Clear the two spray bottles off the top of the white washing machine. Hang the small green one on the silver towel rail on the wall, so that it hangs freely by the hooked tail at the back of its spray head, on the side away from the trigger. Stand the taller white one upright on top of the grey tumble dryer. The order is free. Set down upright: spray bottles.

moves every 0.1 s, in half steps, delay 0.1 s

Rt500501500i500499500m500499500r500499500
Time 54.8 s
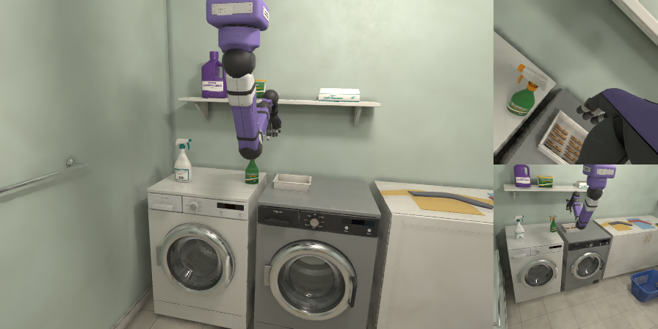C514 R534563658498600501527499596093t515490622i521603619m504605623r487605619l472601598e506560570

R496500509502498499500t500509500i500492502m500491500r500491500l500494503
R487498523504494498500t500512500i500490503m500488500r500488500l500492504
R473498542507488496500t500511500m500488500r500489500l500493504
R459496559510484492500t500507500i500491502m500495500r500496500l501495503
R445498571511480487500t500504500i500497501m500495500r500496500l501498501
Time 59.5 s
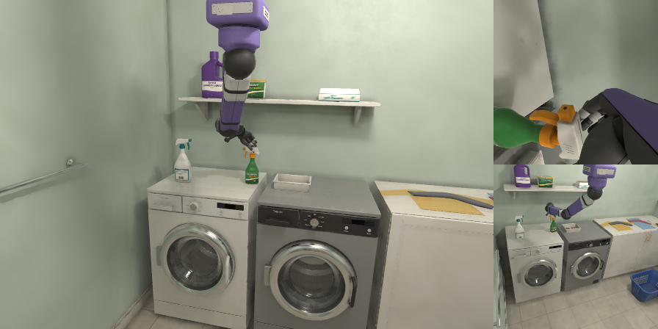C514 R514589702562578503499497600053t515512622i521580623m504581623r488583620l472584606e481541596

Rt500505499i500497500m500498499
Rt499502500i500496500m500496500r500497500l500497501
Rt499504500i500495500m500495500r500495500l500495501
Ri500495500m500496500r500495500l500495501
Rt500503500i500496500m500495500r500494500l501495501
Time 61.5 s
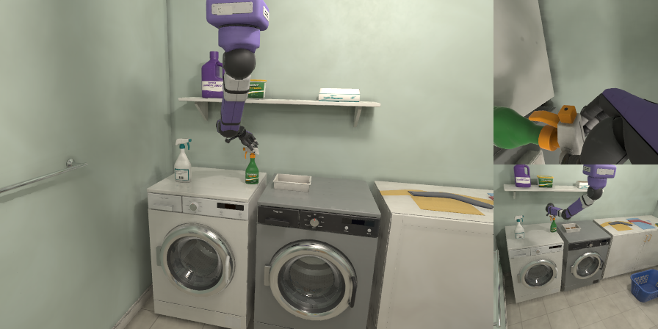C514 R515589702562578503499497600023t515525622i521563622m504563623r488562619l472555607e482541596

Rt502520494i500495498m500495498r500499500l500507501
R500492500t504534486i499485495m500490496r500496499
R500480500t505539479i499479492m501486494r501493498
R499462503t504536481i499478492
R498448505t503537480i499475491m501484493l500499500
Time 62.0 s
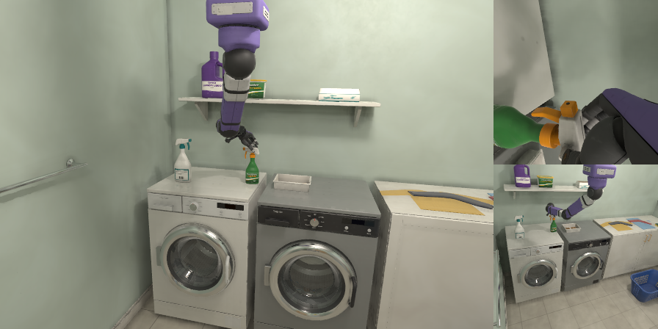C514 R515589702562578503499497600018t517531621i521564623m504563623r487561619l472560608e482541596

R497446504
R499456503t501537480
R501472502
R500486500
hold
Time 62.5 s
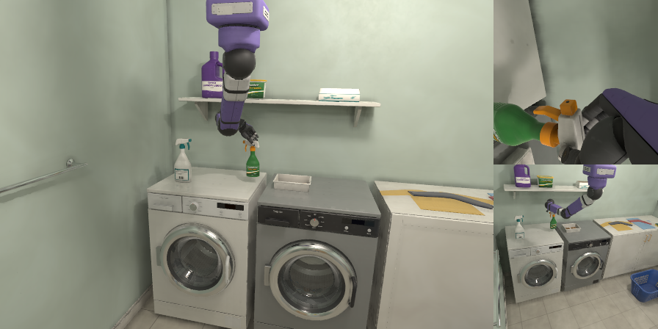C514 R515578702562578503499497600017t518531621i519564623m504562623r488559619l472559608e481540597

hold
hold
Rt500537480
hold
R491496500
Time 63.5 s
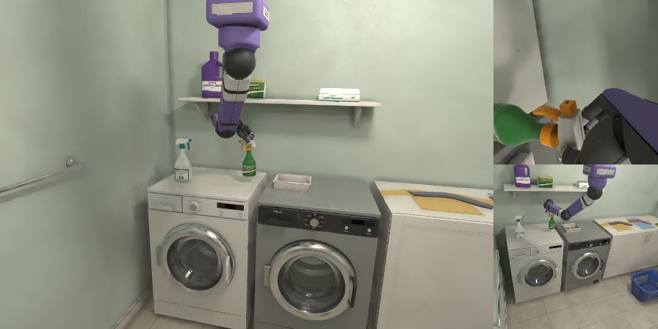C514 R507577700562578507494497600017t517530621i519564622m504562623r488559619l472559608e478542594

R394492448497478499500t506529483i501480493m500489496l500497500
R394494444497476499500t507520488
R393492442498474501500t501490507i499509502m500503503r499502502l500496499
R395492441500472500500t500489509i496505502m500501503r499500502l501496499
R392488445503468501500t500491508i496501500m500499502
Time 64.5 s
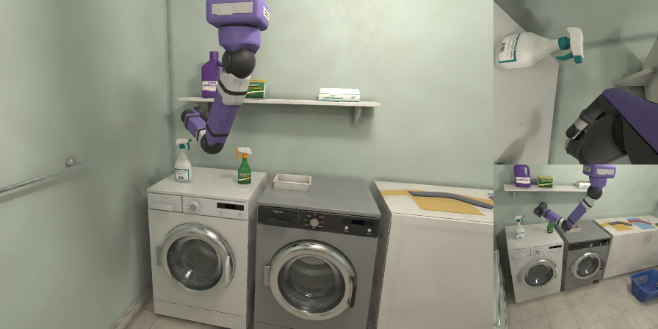C514 R453570679551576540446492584000t515543622i521557622m504552623r487552619l473554607e466556570

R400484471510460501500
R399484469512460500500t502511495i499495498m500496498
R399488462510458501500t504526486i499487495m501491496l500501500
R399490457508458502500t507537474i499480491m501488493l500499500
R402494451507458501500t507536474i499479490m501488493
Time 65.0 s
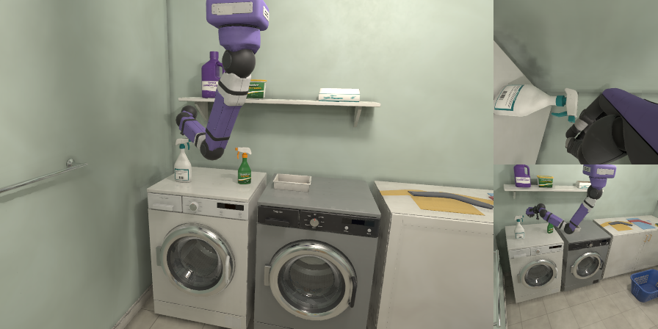C514 R426566673533572561421486559000t515546621i521554621m504550623r487552619l473560608e467560562

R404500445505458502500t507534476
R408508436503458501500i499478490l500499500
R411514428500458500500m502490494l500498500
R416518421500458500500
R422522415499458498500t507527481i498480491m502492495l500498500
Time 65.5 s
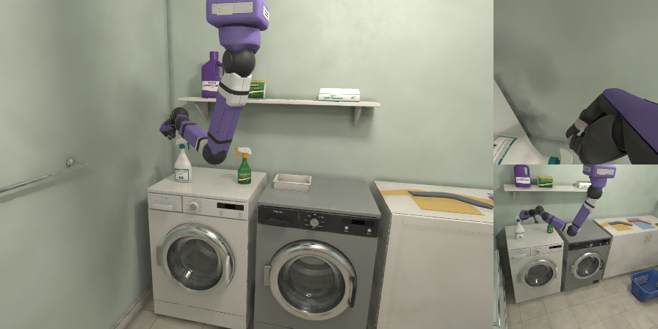C514 R400566659509569572405484527000t514550619i521555621m503549622r487552619l472558608e470563555

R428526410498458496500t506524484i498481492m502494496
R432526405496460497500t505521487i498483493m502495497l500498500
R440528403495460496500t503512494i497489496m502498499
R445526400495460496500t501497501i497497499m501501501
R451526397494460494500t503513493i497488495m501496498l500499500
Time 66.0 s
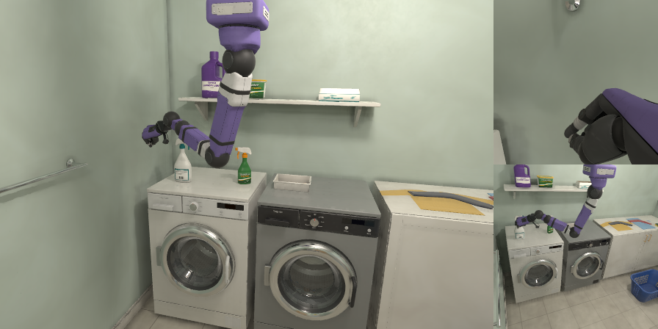C514 R381572636487570570401488493000t515551619i523555621m503549621r487552619l472555607e473565551

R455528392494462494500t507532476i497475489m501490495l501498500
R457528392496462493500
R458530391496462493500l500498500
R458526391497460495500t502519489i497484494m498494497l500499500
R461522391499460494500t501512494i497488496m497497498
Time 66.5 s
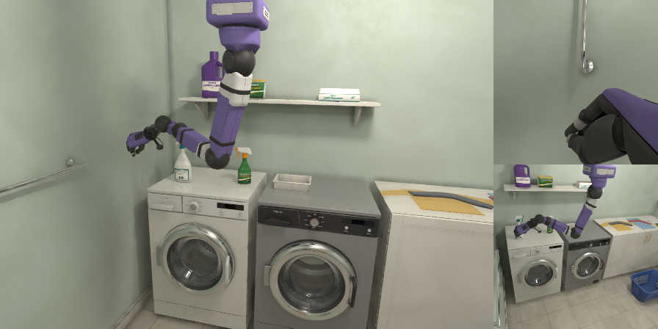C514 R368578609469573561408493462000t517550619i523555621m507549622r487552619l473553607e473566548

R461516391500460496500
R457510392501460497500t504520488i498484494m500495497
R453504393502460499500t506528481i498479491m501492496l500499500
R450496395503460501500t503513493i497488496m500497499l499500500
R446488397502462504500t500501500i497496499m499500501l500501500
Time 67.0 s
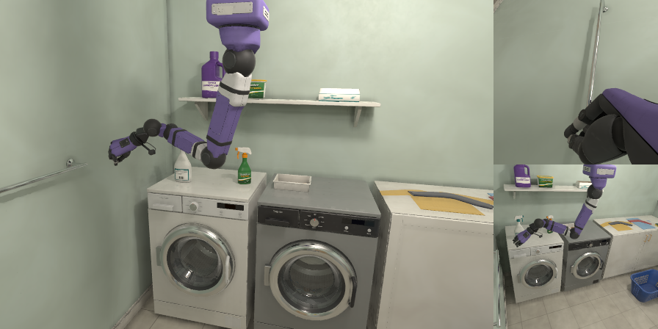C514 R356582580453573549426497433000t516551619i524554621m505549622r487552619l473552607e469565547

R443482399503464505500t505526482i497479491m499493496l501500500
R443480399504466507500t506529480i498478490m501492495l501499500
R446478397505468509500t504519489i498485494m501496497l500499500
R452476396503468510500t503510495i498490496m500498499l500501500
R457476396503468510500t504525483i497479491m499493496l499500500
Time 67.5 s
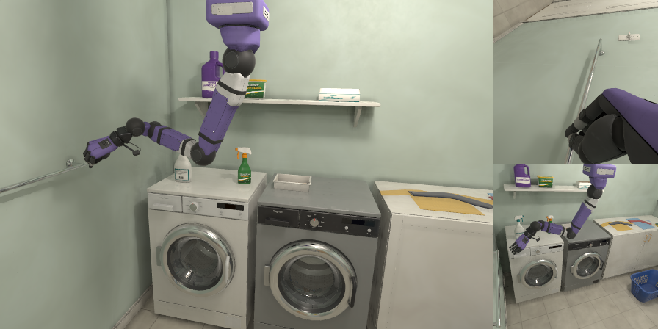C514 R341577553436569535450497414000t516551619i523556621m506549622r487552619l473552607e459561546

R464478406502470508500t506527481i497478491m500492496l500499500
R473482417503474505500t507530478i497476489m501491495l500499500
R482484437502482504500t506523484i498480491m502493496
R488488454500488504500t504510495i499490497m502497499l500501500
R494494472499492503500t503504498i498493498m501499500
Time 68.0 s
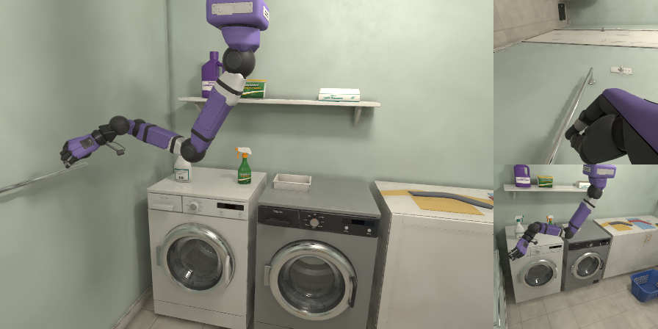C514 R332571530426564521471497404000t514553618i522553621m503549622r487552619l473551606e450558543

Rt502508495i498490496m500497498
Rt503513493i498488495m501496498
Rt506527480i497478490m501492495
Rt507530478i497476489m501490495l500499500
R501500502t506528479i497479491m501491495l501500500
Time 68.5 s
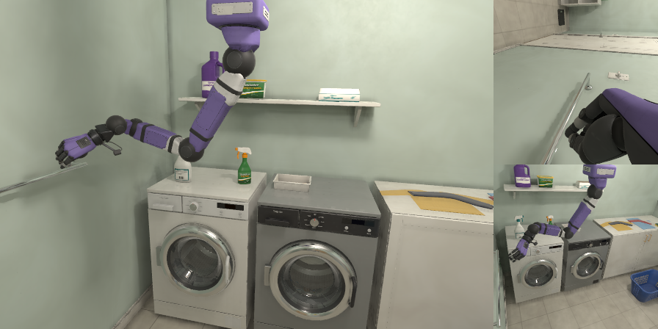C514 R331571526425563518474497403000t515553618i523555621m504549622r487552619l473552607e449557542

R504502516501506502500t504512491i498489496m500502499r499509502l498508501
R510504535499514503500t502481504i500514503m500521503r499522502l497523501
R520510562497524504500t501456505i500530503m500532502r499530501l499533498
R529510582497530506500t501459506i499530502m500535503r501525499l501523498
R542512598497536506500t500469501i499521499m502516499
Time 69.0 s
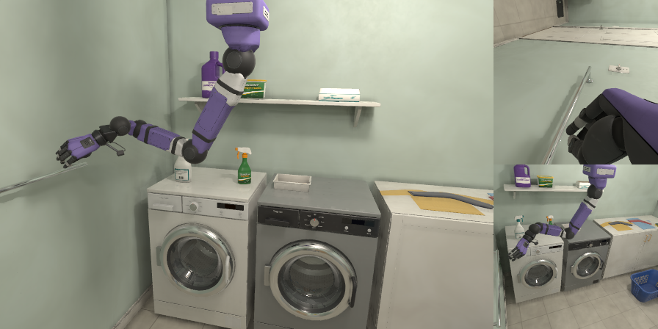C514 R333571533426562524466495406014t515538621i522567623m502567624r486573622l470574608e453560542

R550510600497540506500m502509499r501507498l501507498
R556508599498542505500
R558504598498542505500
R559500600498540505500r500501500
R559496600498540505500
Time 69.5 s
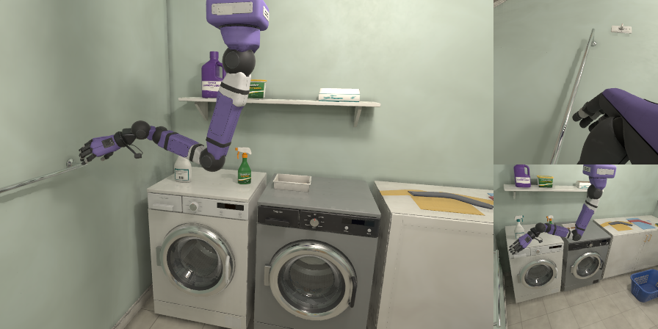C514 R346573559434560545438490422065t515507622i521588623m504587623r487588619l472589604e471566540

R559494600498540505500
R557492601498542505500
R557490601498542505500
R557490601498540505500
R557490601499540503500
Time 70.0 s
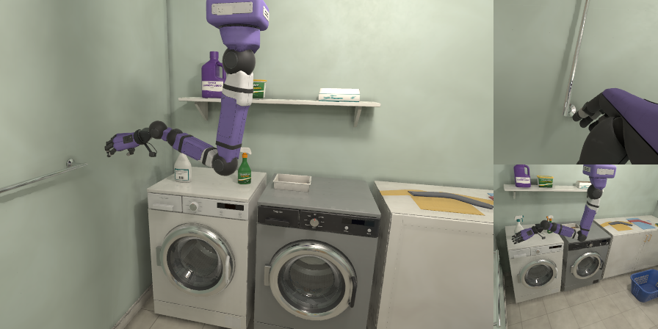C514 R362572586451559564416485448066t515507622i521588623m504588623r487589619l472589604e482569536

R557492604499540503500
R557492601497540504500
R562492601497540504500
R562492601498542501500
R564496600498542501500
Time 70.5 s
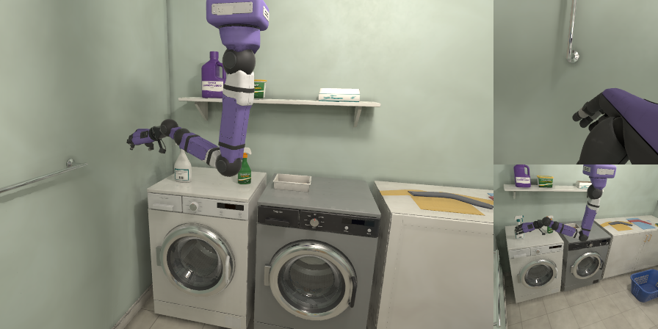C514 R379570612472559576404481480066t515507622i521588623m504588623r487589619l472589604e485569536

R563500598496542500500
R566504596496540500500
R568504595494540501500
R572508595494542501500
R572506595493542499500
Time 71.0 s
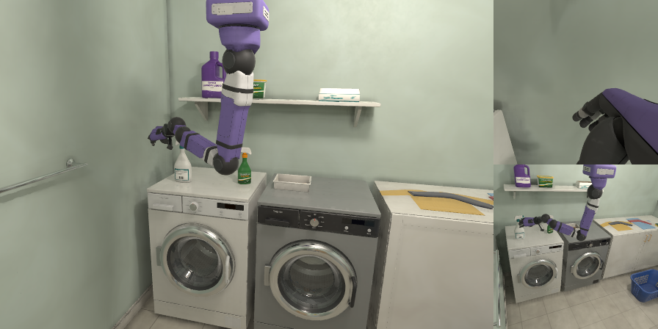C514 R397570637499562578403481514066t515507622i521588623m504588623r487589619l472589604e482568540

R573508592493540499500
R576506593493540499500
R578506592493542499500
R575502591491542500500
R578502589491540500500
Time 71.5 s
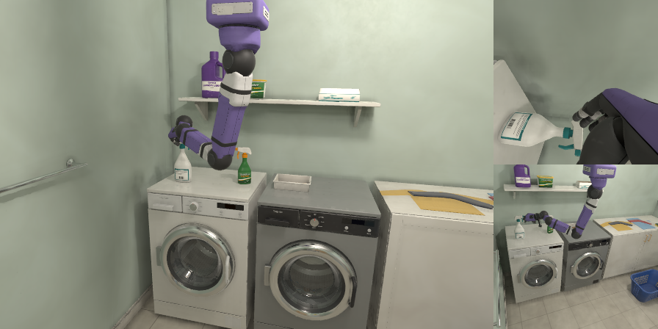C514 R419572659525567569414482548066t515507622i521588623m504588623r487589619l472589604e475566549

R582500587491540500500
R585496585491540500500
R586490583491540500500
R588486582491540500500
R590482576492538502500
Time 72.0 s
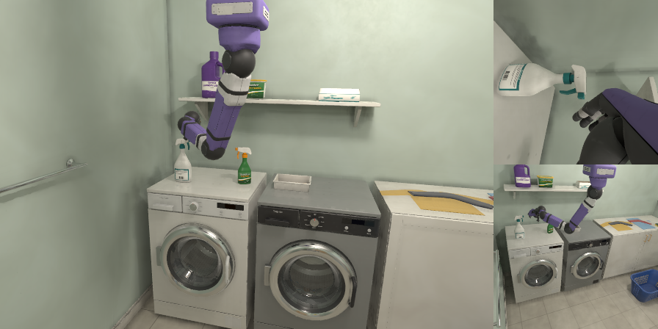C514 R441573679546573551436487576066t515507622i521588623m504588623r487589619l472589604e467559565

R594480572492538502500
R602478561492538502500
R605476554491538500500
R608480543491536500500
R604492536492534502500
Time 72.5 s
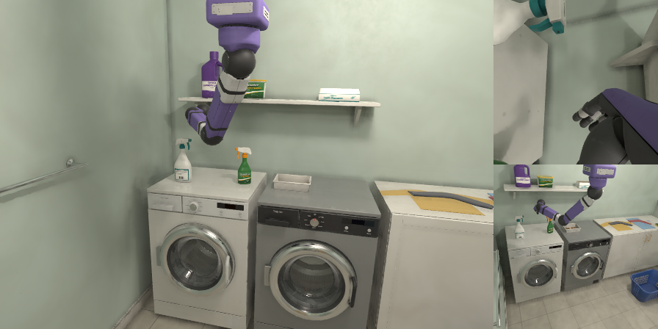C514 R467568694558577528465492593066t515507622i521588623m504588623r487589619l472589604e465547584

R594516526495524503500
R579540519496514502500
R556546510
R533534507
R514518504
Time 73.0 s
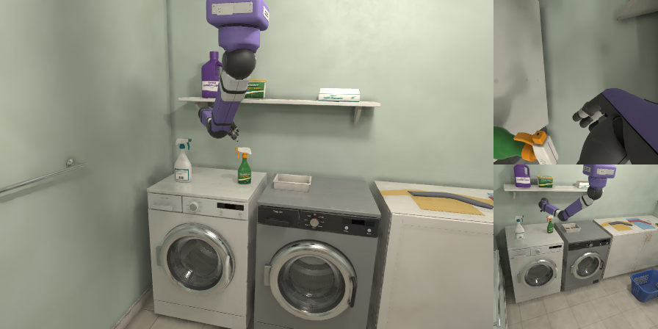C514 R489573700561578513483497598066t515507622i521588623m504588623r487589619l472589604e471542592

hold
hold
R500500500
hold
R504506500
R514514501
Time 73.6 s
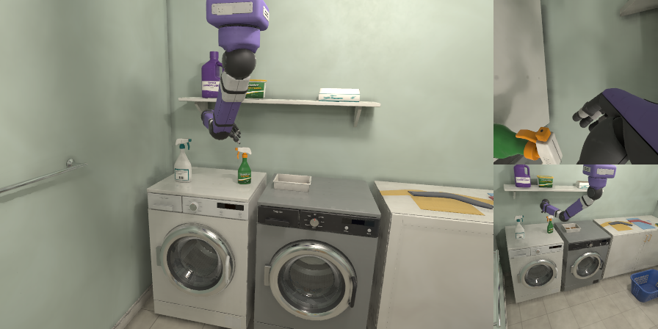C514 R491575700561578514482496598066t515507622i521588623m504588623r487589619l472589604e472543592

R527528503
R538542507499500498500
R542550506t500506500i500496500m500495500r500495500l500496501
R540548506
R531536506500500500500i500496500m500495500r500495500
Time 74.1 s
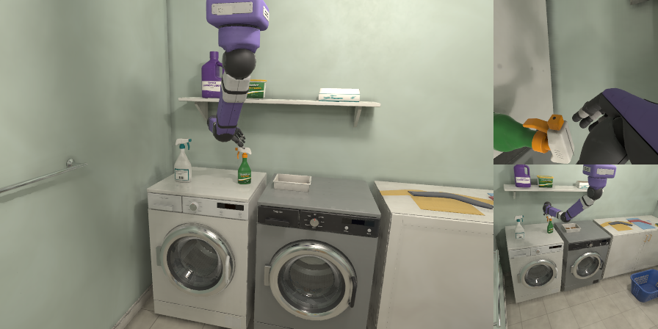C514 R499584701561578513483497598061t515510622i521586623m504585623r487586619l472587605e477545591

R523528504i500496500m500496500r500496500l501500500
R515518503i500496500l500501500
Rt500501500r500498500l500505499
Ri500499500l500503499
Rt501510499i500495500m500497499l500501500
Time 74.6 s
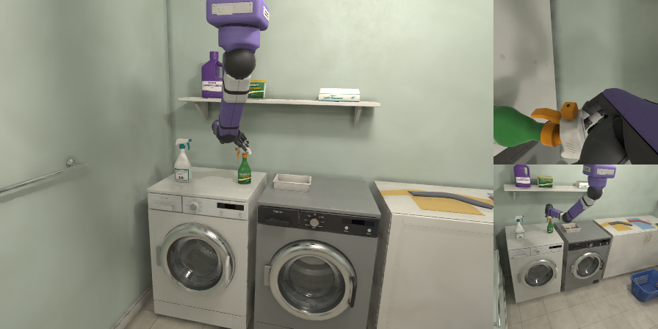C514 R503589702561578513483497598052t515513622i521580623m504580623r488581619l472589604e480547590

Rt500504500m500494500r500495500l500497501
Rt500502500i500496500
Ri500494500m500495500r500495500l500496501
Rm500494500r500495500l500496501
Rt500501500i500494500m500494500r500495500
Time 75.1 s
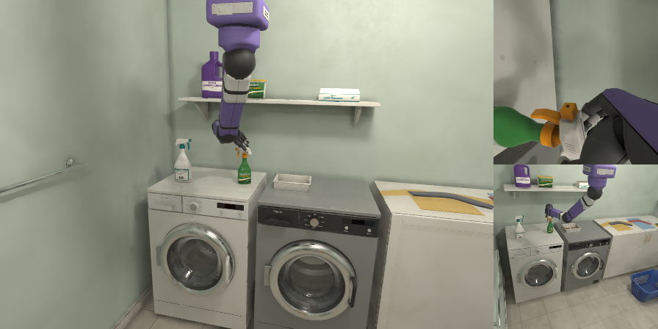C514 R503589702561578513483497598040t515518622i521573623m504573623r488575619l472585606e480547590

Rt500502500i500494500m500495500r500495500
Rt500504500i500494500m500494500r500495500
Rt500505500i500494500m500494500r500495500l500499500
Rt500505500i500493499m500494500r500495500
Rt500505500i500494499m500494500r500495500
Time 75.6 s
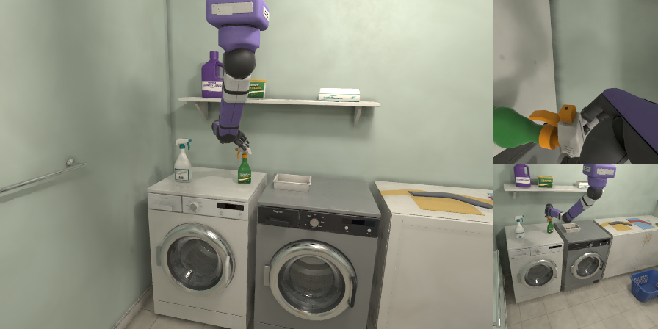C514 R503589702561578513483497598027t515522622i521564623m504564623r488567619l472582606e480547590

Rt500505500i500495499m500494500r500495500l500498501
Rt500501500i500501500r500495500l500490502
Rt501517495i499492498m500496498r500492500l501482502
Rt503532486i499484495m500492495l501479500
R500502500t505542478i499477491m500487493r501492498
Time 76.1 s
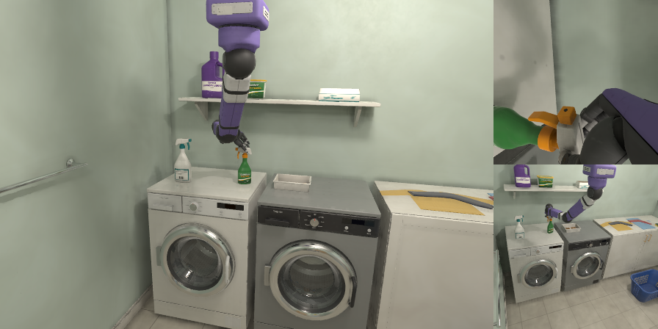C514 R503589702561578513483497598019t515526622i521561622m504560624r487559620l472568608e480547590

Rt505539479r501492497
Rt504539480i499475490m501485493r501491497l500497500
Rl500498500
hold
R499500498
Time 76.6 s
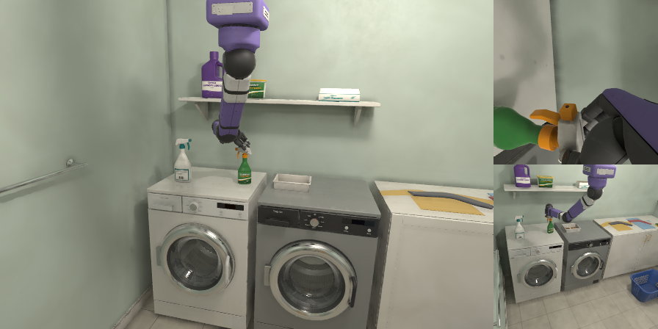C514 R503589702561578513483497598018t516528622i522561622m504560623r487558620l473556607e480546590

R500488500
R500474500
R501456502
R499446503
R498450501
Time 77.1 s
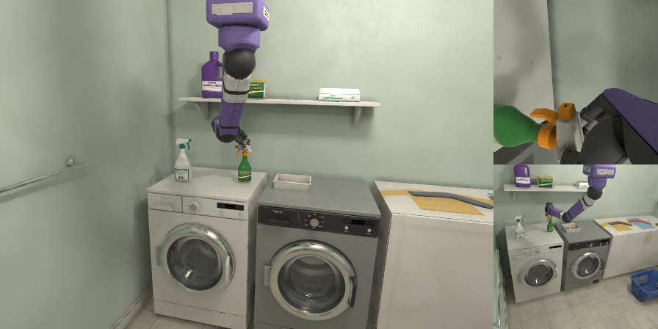C514 R503584702561578513483497598017t518527622i522561622m504559623r487556620l473556607e480546590

R499462503
R499478503
Rt501539479m500487494r501493497
hold
hold
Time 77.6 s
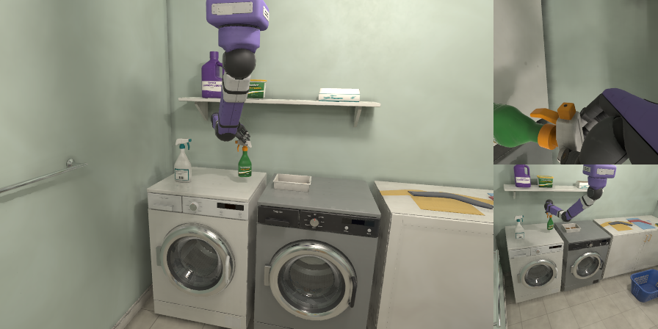C514 R503578702561578513483497598017t518527622i522561622m503559623r487556620l473556607e479545592

R484494495500498500500
R466492489500494500500t500539480m502487494
R441490480500488500500
R427488471500486500500
R410484460500482500500
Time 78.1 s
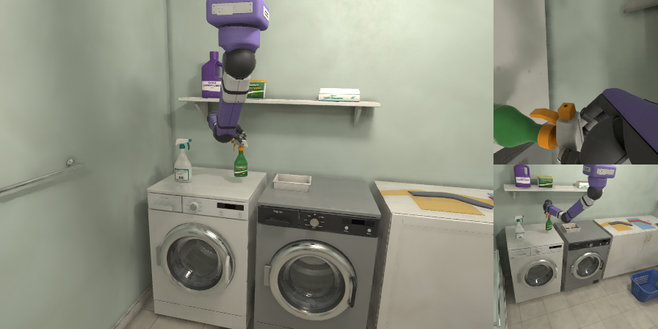C514 R495577699560578516477497597017t518527622i522561622m504559623r487556620l473556607e477546590

R399482453500478500500
R393482447500476500500t499539479
R391482443500474500500
R392482445500472500500
R393482449503468501500
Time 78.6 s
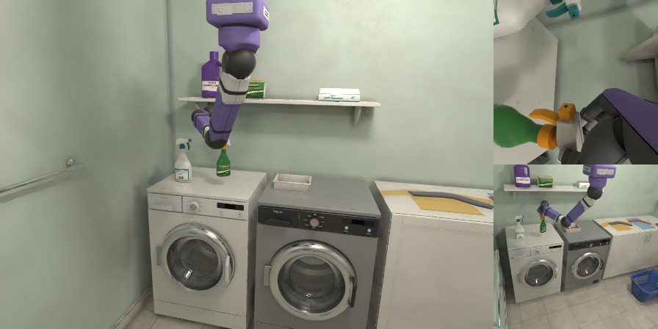C514 R469573688556578529458497591017t517527622i522560622m504560623r487556619l473556607e469551580

R392480457507464501500
R391478459509462500500
R391476464510460501500
R393474467512460500500
R399476466512460500500t500538480i497475490m500484492r501496498
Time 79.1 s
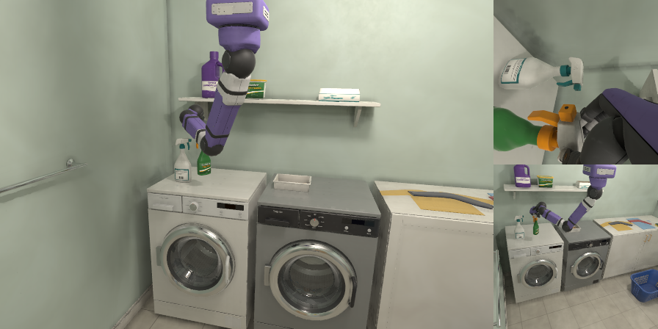C514 R441568679544575550432492573018t516528622i522560622m504560624r487555619l473556607e466557569

R397476463513460502500
R402482458510458501500
R401486452510458501500
R403492444510458501500
R404496436508458502500
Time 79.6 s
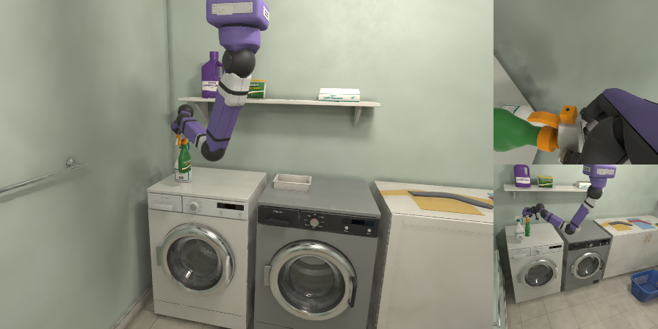C514 R414563670523569568411486544018t514527622i523559622m502560624r487555619l473556607e468561561

R411504428504458500500
R414508422503458501500
R422516412500458500500t503539480m503483491r501496499
R430520409497458499500
R437522405497460499500
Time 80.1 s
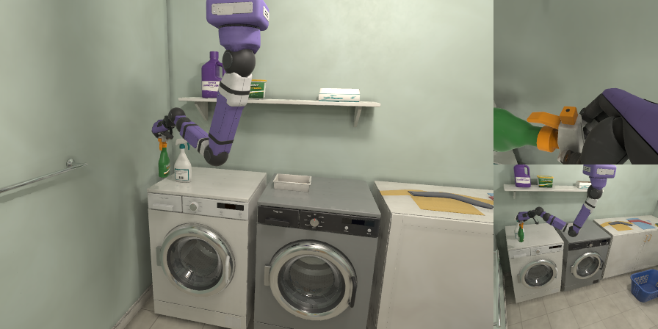C514 R391566650497567574401486509018t514527622i523559622m503560624r488555619l473556607e472564554

R444524401496460497500
R448526396496460497500m501484492r501495498
R453526393497462495500
R457530392496462493500
R461530391494462494500
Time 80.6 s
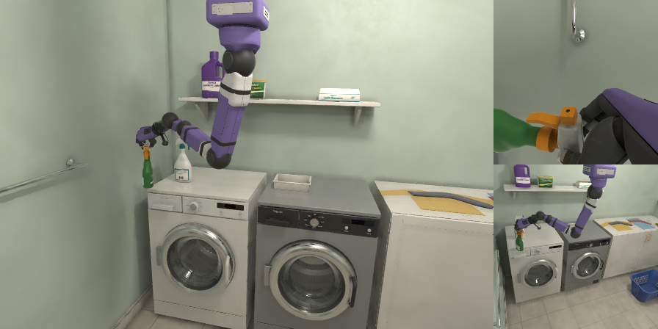C514 R376572624476569568403489477018t514527622i523559622m506561624r488556619l473556607e475566550

R464530392494460494500
R467528390496460493500
R469526389496460493500
R468522388497462495500t504539480i497476490
R466518388500462496500
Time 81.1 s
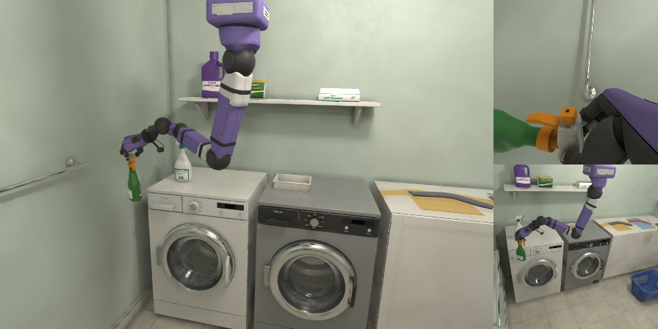C514 R366580596459573555416494446018t514527622i523559622m506561624r488556619l473556607e474566547

R461512387500460496500
R455502392502460499500
R447492395501462502500
R440484398503464505500
R435478401504466507500
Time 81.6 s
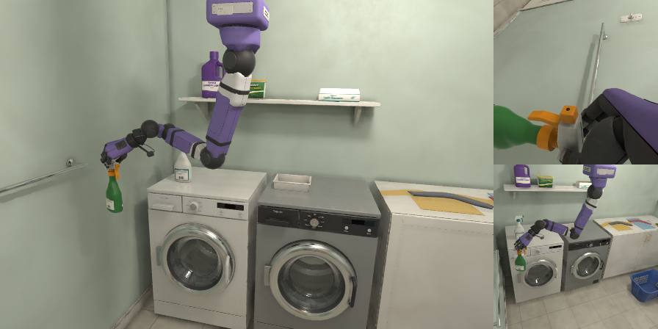C514 R354581567444572541438496422018t515527622i519560622m506560623r488554619l473556607e469565546

R436474403505468509500
R437472402505470509500
R445470403505472509500
R451472406505472509500
R461474416503476510500
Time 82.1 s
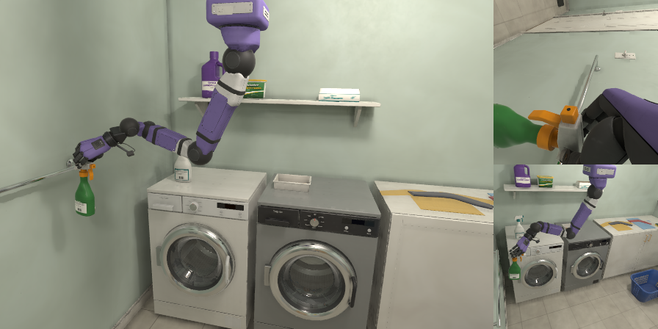C514 R337575542430566527461497408018t515527622i519560622m506560623r488554619l473556607e457561545

R470480428502480508500
R480484447501486506500
R485488465502490504500
R493492483
Ri501476491r500498499
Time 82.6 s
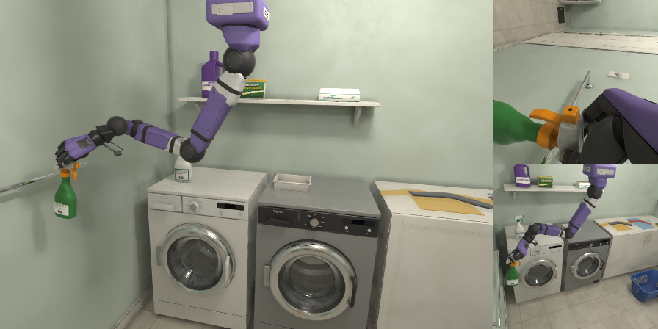C514 R331571526424562519474497404018t516527622i519560622m506560623r488554619l473556607e450558542

hold
hold
hold
R485504501500498504500
R468510504503496505500
